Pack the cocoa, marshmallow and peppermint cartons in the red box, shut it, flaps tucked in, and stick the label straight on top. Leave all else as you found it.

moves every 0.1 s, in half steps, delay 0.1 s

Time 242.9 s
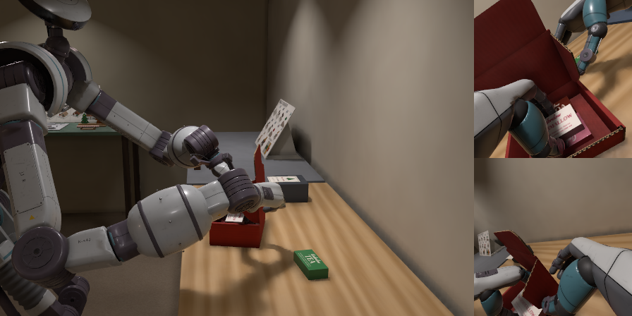C513 R514609565475557578595500531049t520521653i530590654m506590654e399613486 L501627592500600496401500513045t522478653i529413655m506412654e431599701

Rt502502500
R502502500t502503500
Rt502503500
Rt502503500
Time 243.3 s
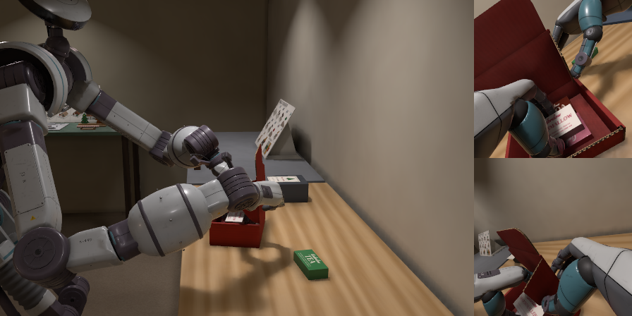C513 R514609567475557578595500531047t521523653i530590654m506590654e399613486 L501627592500600496401500513045t522478653i529413655m506412654e431599701

Rt501503500
Rt501503500
hold
Rt500503500
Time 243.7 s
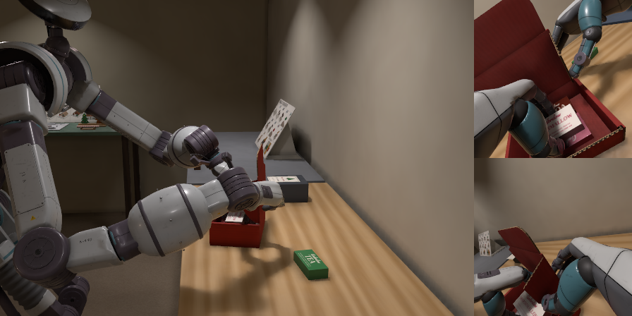C513 R514609567475557578595500531045t522525654i530590654m506590654e399614487 L501627592500600496401500513045t522478653i529413655m506412654e431599701

Lt501480497i500512497m500506499
R505502486498500500500 L500508502t500491499i500506499m500503500
R511500465496500500500 L500504502t500501500i500500501m501500500
R521490446490504497500 L502502500i500499500m500499500
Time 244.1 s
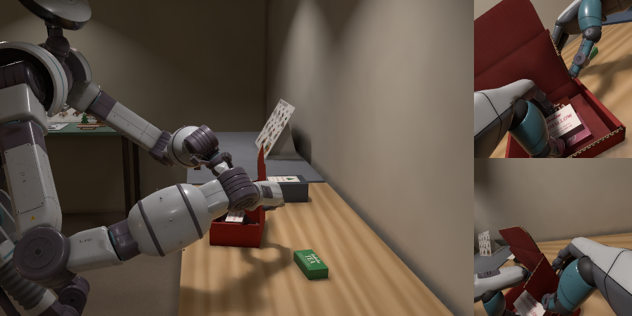C513 R514609567475557578595500531044t522526654i530590654m506590654e399613486 L501627592500600496401500513046t521478653i529413654m506412654e431599701

R528478440484506494500t499501499 L502502500
R511472445478512494500 L500500500t500500499i500499500m500499500
R483476452476516496500t499499500 Lt500501500i500498500m500498500
R471486469480514496500 Lt500504500i500493500m500493500
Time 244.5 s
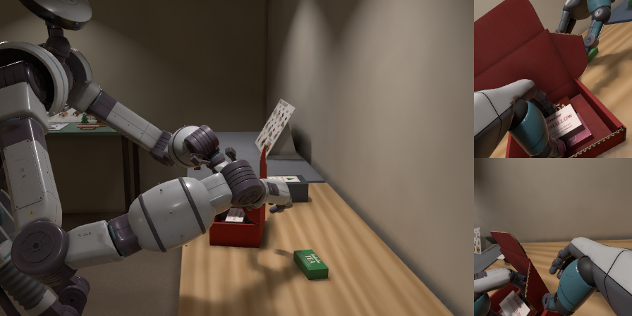C513 R519606555479565573596500527042t522527653i530590654m506590654e400607480 L502627592500600497401500513050t522481653i529411655m506411654e432599701

R481494486 Lt500506501i500491500m500491500
Rt500499500 Lt500503500
R502502500500500500500 Lt500499500
L502502502
